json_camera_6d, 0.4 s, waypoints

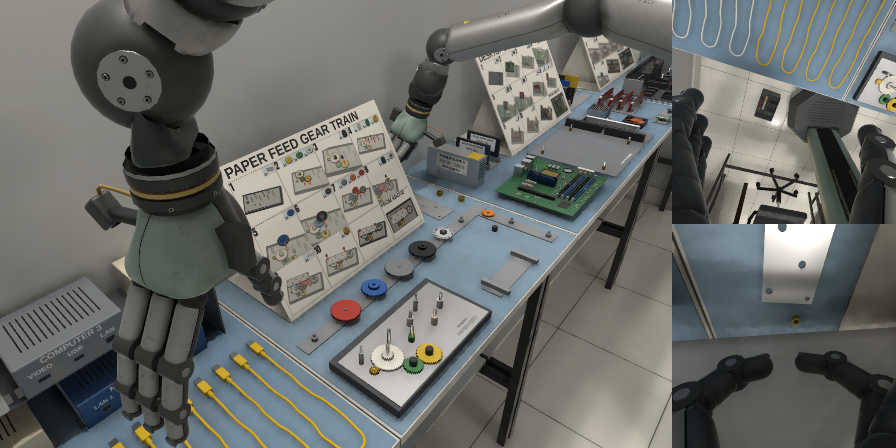R 150 -151 1226, -26 75 61, -60 37 -71, 17, tips 0 -18 129, 23 103 129, 0 16 131, -23 102 129. L -98 102 410, 5 84 55, 49 -50 71, 126, tips 0 76 145, 23 -74 147, 0 -74 147, -23 -74 147. Base. Camera 1426, -5 -83 -55
{"right": {"position": [0.150, -0.151, 1.226], "rotation": [0.759, 0.550, -0.350, -0.597, 0.370, -0.712], "gripper": 0.017, "thumb": [0.000, -0.018, 0.129], "index": [0.023, 0.103, 0.129], "middle": [0.000, 0.016, 0.131], "ring": [-0.023, 0.102, 0.129]}, "left": {"position": [-0.098, 0.102, 0.410], "rotation": [-0.868, -0.233, 0.439, 0.494, -0.498, 0.712], "gripper": 0.126, "thumb": [0.000, 0.076, 0.145], "index": [0.023, -0.074, 0.147], "middle": [0.000, -0.074, 0.147], "ring": [-0.023, -0.074, 0.147]}, "base": [0.000, 0.000, 0.000]}

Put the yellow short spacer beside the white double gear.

{"right": {"position": [0.128, -0.116, 1.241], "rotation": [0.758, 0.553, -0.347, -0.597, 0.372, -0.711], "gripper": 0.017, "thumb": [0.000, -0.018, 0.129], "index": [0.023, 0.104, 0.128], "middle": [0.000, 0.016, 0.131], "ring": [-0.023, 0.102, 0.129]}, "left": {"position": [-0.098, 0.102, 0.410], "rotation": [-0.868, -0.234, 0.438, 0.494, -0.499, 0.712], "gripper": 0.126, "thumb": [0.000, 0.076, 0.145], "index": [0.023, -0.074, 0.147], "middle": [0.000, -0.074, 0.147], "ring": [-0.023, -0.074, 0.147]}, "base": [0.000, 0.000, 0.000]}
